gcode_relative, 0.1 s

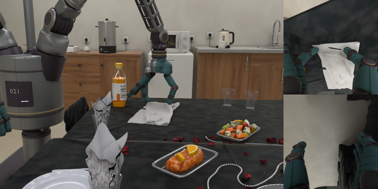R 742 125 49, 0 0 -100, 0 100 0, 202, tips 0 -119 232, 37 116 235, 0 116 235, -37 116 235. L 39 753 -10, 0 0 -100, 31 95 0, 102, tips 0 68 232, 37 -163 208, 0 -62 234, -37 -164 207. Camera 1581 775 364, -97 -7 -22, -8 100 0

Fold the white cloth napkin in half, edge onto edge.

T2 G91 G1 X-0.5 Y-1.2 Z0.1 A0.0 B0.0 C0.0 S111.3
T2 M100 (thumb) 0.0 1.8 -0.7
T2 M100 (middle) 0.0 -2.7 0.0
